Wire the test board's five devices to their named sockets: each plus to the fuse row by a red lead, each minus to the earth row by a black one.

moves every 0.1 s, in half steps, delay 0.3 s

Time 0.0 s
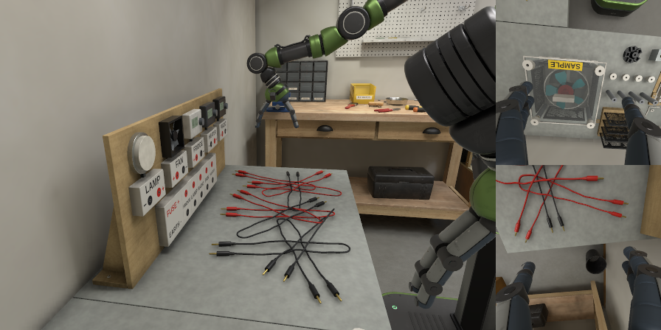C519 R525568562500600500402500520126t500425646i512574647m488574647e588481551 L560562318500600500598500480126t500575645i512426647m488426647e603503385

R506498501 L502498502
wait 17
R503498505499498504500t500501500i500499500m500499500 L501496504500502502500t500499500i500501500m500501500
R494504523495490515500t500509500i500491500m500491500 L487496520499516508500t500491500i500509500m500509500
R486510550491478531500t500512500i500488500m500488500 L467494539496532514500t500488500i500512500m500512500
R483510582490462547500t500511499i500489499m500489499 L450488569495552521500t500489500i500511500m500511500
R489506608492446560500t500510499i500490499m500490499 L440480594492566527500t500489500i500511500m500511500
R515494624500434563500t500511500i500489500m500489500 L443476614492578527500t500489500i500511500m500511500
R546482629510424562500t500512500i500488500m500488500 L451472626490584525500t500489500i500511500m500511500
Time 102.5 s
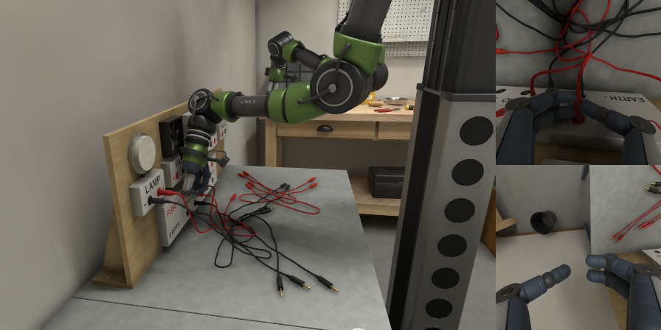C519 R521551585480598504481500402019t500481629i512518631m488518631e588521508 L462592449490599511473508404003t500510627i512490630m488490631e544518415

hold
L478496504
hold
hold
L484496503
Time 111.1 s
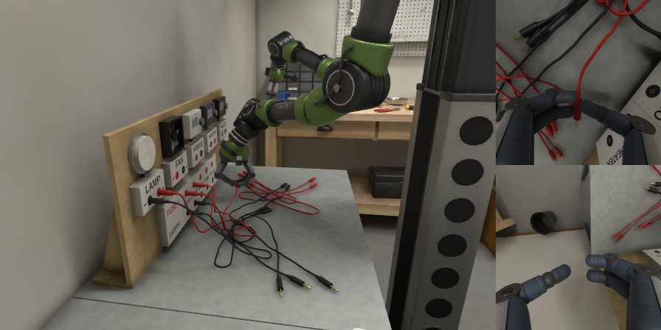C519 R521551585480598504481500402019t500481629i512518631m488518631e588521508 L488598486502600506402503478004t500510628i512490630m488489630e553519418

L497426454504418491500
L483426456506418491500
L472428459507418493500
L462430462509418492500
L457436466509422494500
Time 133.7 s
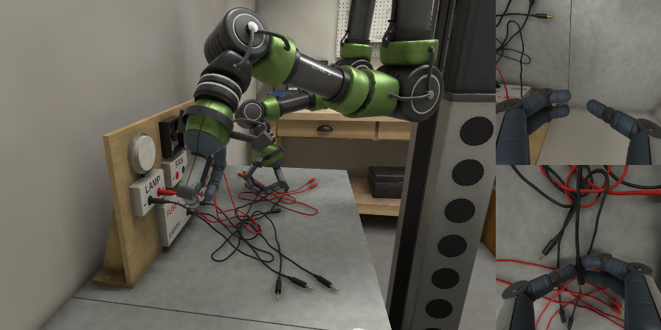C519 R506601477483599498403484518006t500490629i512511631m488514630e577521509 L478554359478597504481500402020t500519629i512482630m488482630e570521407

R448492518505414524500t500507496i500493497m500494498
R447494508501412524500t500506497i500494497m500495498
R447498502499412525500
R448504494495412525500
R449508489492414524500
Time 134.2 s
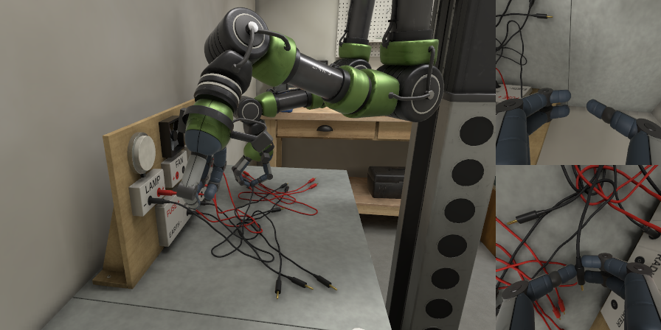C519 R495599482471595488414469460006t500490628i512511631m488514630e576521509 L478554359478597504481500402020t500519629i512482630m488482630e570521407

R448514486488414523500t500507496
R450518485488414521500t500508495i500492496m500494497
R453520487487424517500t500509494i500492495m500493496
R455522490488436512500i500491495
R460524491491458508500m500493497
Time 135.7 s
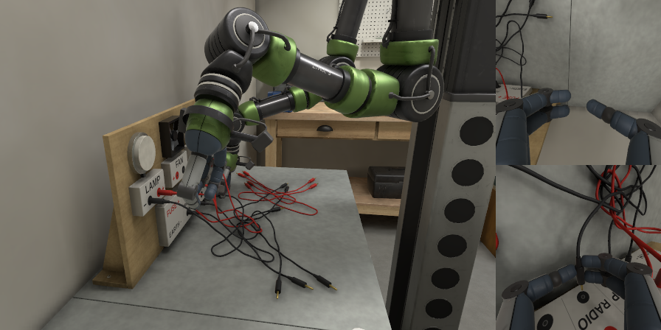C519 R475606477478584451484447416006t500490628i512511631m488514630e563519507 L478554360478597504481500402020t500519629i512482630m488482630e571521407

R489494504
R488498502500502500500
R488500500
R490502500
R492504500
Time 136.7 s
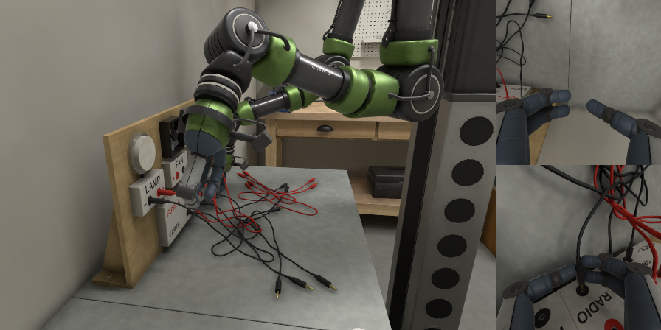C519 R471606477477584451483447417006t500490628i512511631m488514630e559518507 L478554359478597504481500402020t500519629i512482630m488482630e571521407

R493498503
hold
R494498503t500507495i500493496
Rt500508495i500492496m500493497
R502498502t500509494i500491495
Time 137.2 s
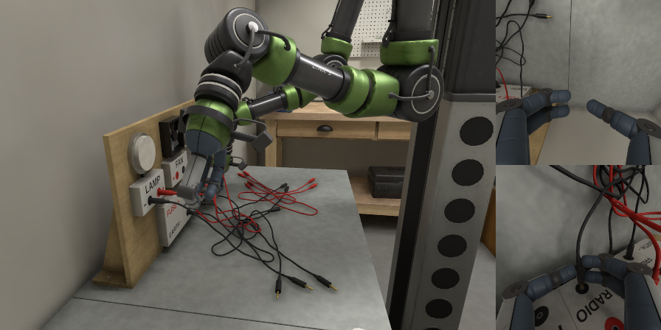C519 R469606477477584451483447417006t500490628i512511631m488514630e557517506 L478554359478597505481500402020t500519629i512482630m488482630e571521407

hold
hold
hold
hold
hold
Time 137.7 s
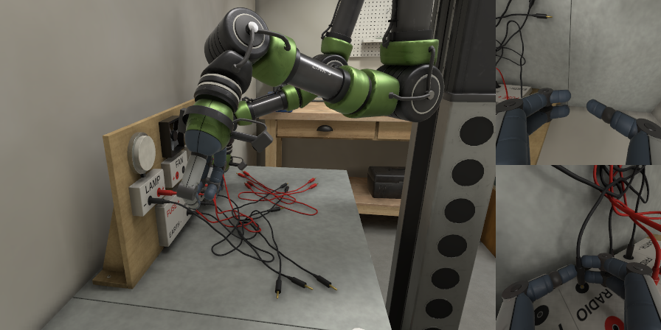C519 R469606478477584451483447417005t500490628i512511631m488514630e558517506 L478554359478597504481500402020t500519629i512482630m488482630e570521407

R500500500t500510494i500490495m500491496
R496498501
R492498502t500511493i500490494
R486496503500502502500t500513492i500489494m500489495
R483496505501502504500t500514490i500487492m500488494
R483498505501504506500t500515489i500486491m500487493
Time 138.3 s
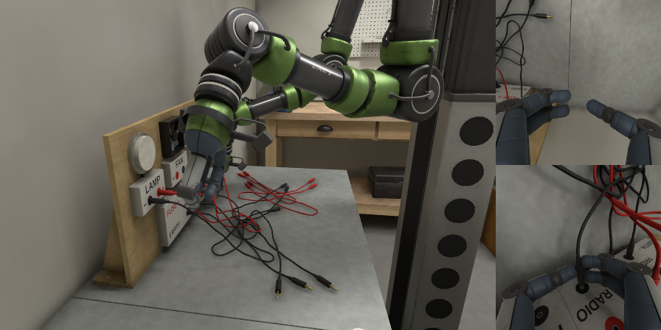C519 R469606477477584451483447417005t500490628i512511631m488513630e557517506 L478554359478597505481500402020t500519629i512482630m488482630e571521407

R483498505
R480496504501504506500
R478496504i500486492
R474496505
hold
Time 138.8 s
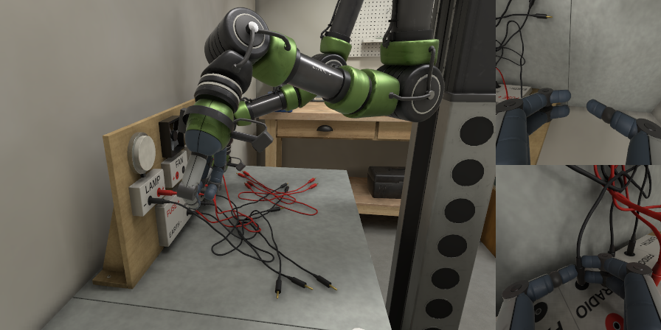C519 R467606478474584452483447417004t500491627i512511630m488513630e556517506 L478554359478597505481500402020t500519629i512482630m488482630e570521407

hold
hold
hold
R493496503t500508495i500493496m500493497
R498496502t500501500i500499500m500499500
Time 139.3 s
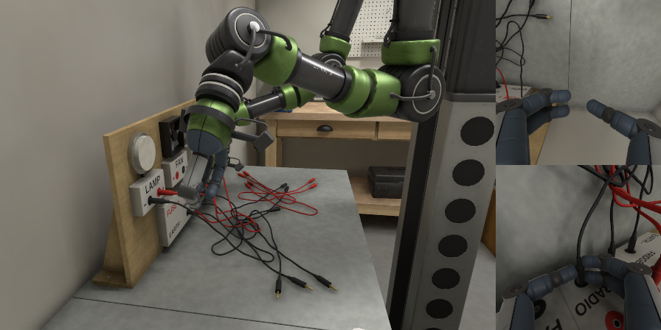C519 R466606478473584453483447417004t500491627i512511630m488513630e555516506 L478554359478597505481500402020t500519629i512482630m488482630e570521407

R500496502t500499500i500501500m500501500
R502494502t500497500i500502500m500502500
R510482508t500497499i500503499m500503499
R520462519500502500500t500494500i500505500m500504500
R537436532504512497500t500494501i500505500m500503500
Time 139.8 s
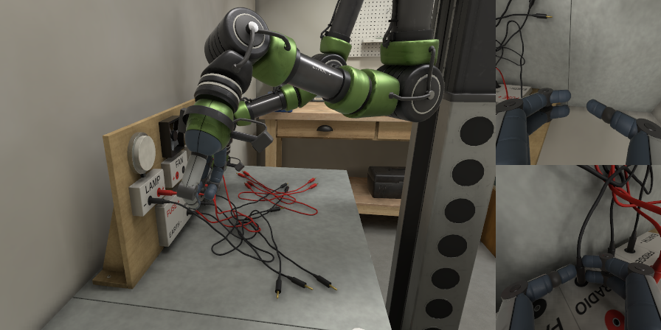C519 R466606478472584453483447417009t500489628i512513631m488515630e557517506 L478554360478597504481500402020t500519629i512482630m488482630e570521407

R547414542509524496500i500503500m500501500
R555392553517540491500t500497501i500501500
R559378562520552488500m500499500
R565380571523562483500t500499501
R568402579523564481500
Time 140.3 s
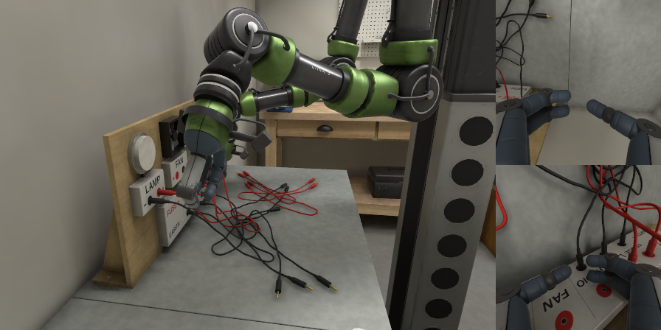C519 R472593484469586459473451417019t500482629i512518630m488519630e568520509 L478554360478597505481500402020t500519629i512482630m488482630e571521407

R572466586522566477500
R574532590520566476500
R574582588518564476500
R569598584514560477500
R559592572512552479500
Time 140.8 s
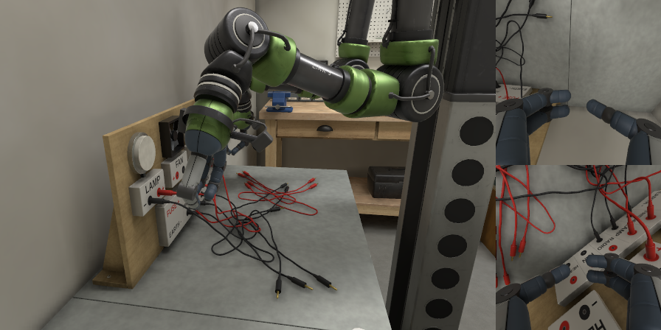C519 R485580501469594487434469432020t500481629i512518630m488518630e576521510 L478554359478597505481500402020t500519629i512482630m488482630e570521407

R550576560509542482500
R532550539506528487500
hold
R507508507
hold
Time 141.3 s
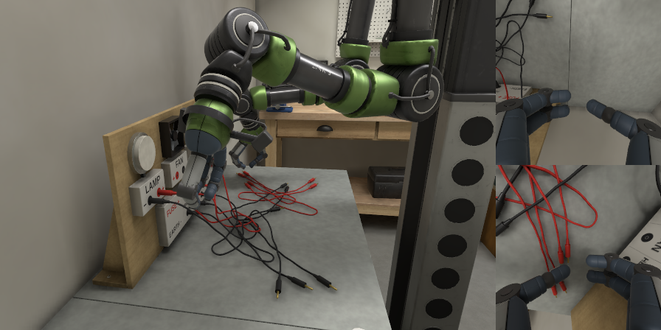C519 R497597515481598503411484457020t500481629i512518630m488518630e576521511 L478554360478597504481500402020t500519629i512482630m488482630e570521407

hold
hold
R494508509504502499500
R485518519508504498500
R475530531512506498500
R471538538516506497500
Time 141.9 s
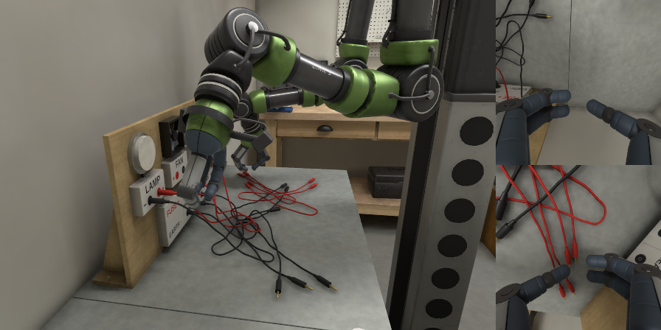C519 R498598516483598504410486459020t500481629i512518630m488518630e575521511 L478554360478597504481500402020t500519629i512482630m488482630e571521407

R467544541517506495500
R467546541517508495500
R475546531513506495500
R484544521510504498500
R492538512
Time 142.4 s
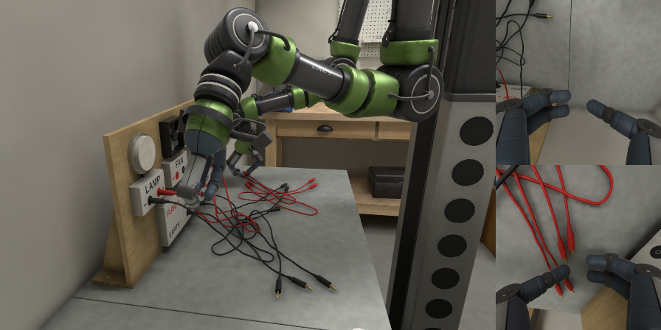C519 R492606523486598515408493462020t500481629i512518630m488518630e563519511 L478554360478597504481500402020t500519629i512482630m488482630e570521407

R497530505
R502520502
R502512500
hold
hold
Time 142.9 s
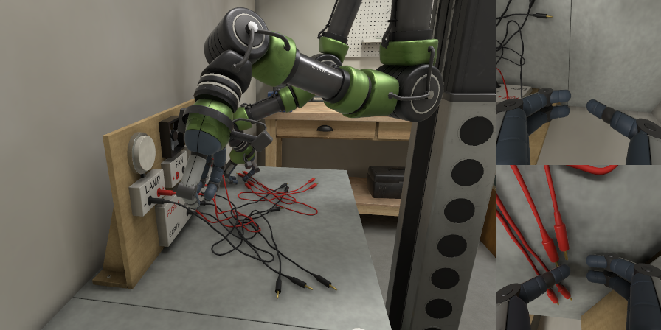C519 R489614526488597519407495464020t500481629i512518630m488518630e555517511 L478554360478597504481500402020t500519629i512482630m488482630e571521407

hold
R506500499t500495500i500504500m500505500
R510500498t500486500i500512500m500512500
R516500499t500484500
R518498499t500485500i500509500
R520498498i500503500
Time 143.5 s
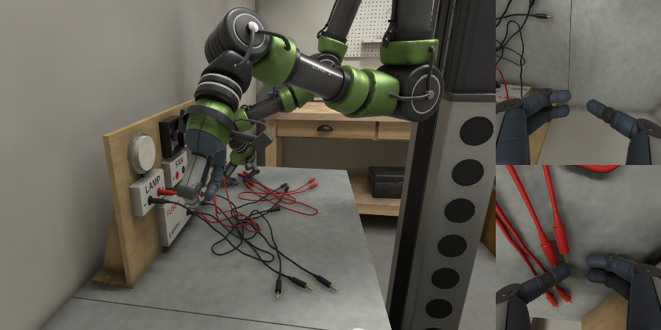C519 R489614526488597519407495463024t500479629i512520630m488520630e555517511 L478554360478597504481500402020t500519629i512482630m488482630e571521407

R520498498t500494501
R518498499t500498501
R516498497t500499501
R512498498t500501501
Rt500502501
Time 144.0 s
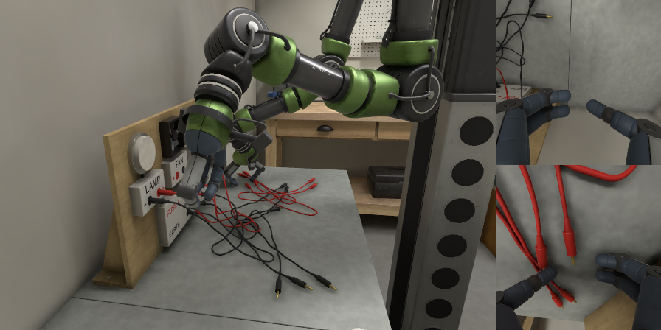C519 R493614526488597519407495463049t500464629i512530631m488529630e559518511 L478554360478597504481500402020t500519629i512482630m488482630e571521407

Rt500503501
Rt500503500
Rt500503500
Rt500503500
Rt500503500
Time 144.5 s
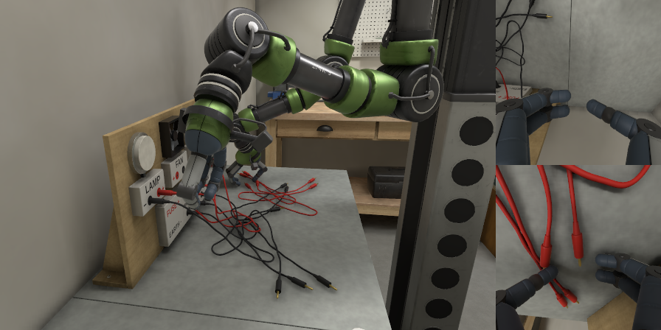C519 R494614525488597519407496463047t500465630i512530631m488530630e561518511 L478554360478597504481500402020t500519629i512482630m488482630e571521407

Rt500501500i500499500
R503500495498500498500t500508499i500491500m500491500
R506500489495500497500t500505499i500497500m500497500
R509500482493500493500t500507497i500496499m500496499
R510500478490500492500t500513494i500491497m500491497
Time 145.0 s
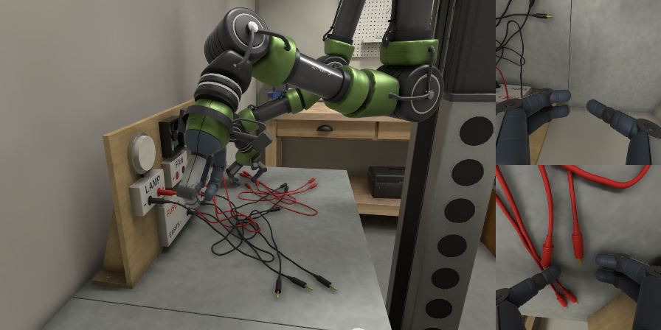C519 R494614525488597519407495463043t500469630i512529631m488529630e561518511 L478554360478597504481500402020t500519629i512482630m488482630e571521407

R510500476490500490500t500518490i500486494m500486494
R510500476490500490500t500516492i500486495m500487495
R510500476490500490500t500495505i500502502m500503503
R510500476490500490500t500498506i500500503m500500503
R509500474490500490500t500491508i500505505m500505505
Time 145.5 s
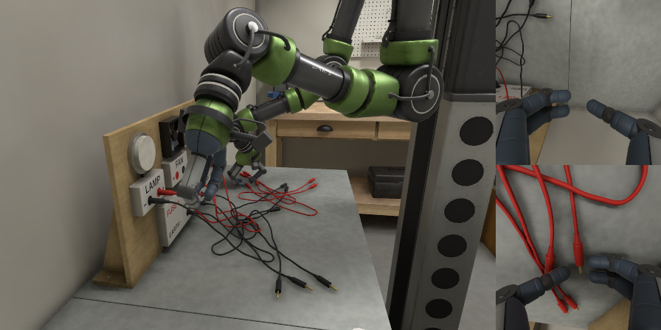C519 R496614521493599514407498464010t500488622i512515627m488515626e559518511 L478554360478597504481500402020t500519629i512482630m488482630e571521407

R510500476492500491500i500503502m500502502
R508502480493500493500
R506506489i500501500
R503508495
hold
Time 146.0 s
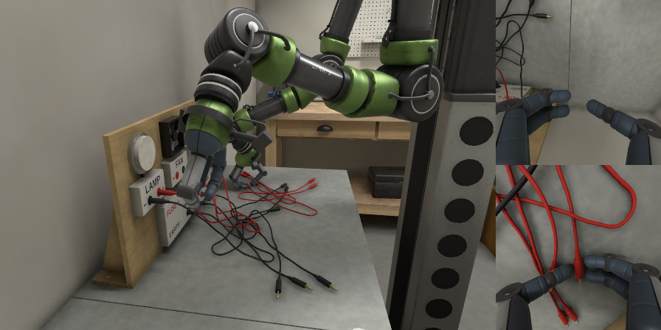C519 R497614516500600508407502464018t500482629i512517630m488517630e556517510 L478554360478597504481500402020t500519629i512482630m488482630e571521407

hold
hold
Ri500500501m500499500
Rt500504501i500496501m500495501
R502506500500500500500m500495500
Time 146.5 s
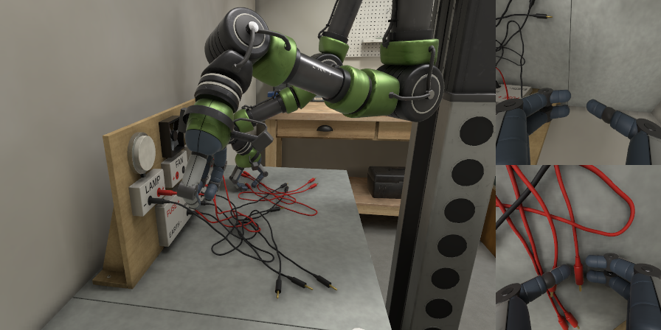C519 R498615515501600506407503463019t500481629i512518630m488518630e555517510 L478554360478597504481500402020t500519629i512482630m488482630e571521407

Rt500504501i500495501m500495500
Rt500504500i500495500m500495499
Rt500504501m500495500
Rt500502501i500495500m500495500
Rt500499501m500501500
R502506502t500502499i500499499m500498498
